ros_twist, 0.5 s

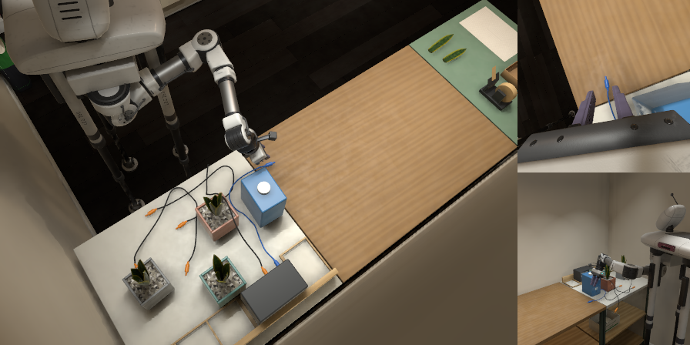R 478 439 147, -11 46 -88, 99 13 -6, 32. Base. Camera 1112 162 1465, -39 16 -91, 31 95 4

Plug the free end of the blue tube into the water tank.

twist: {linear: {x: -0.015, y: -0.015, z: -0.133}, angular: {x: 0.14, y: -0.15, z: -0.06}}
gripper: {position: 0.032}
cmd_vel: {linear: {x: 0.000, y: 0.000}, angular: {z: 0.000}}
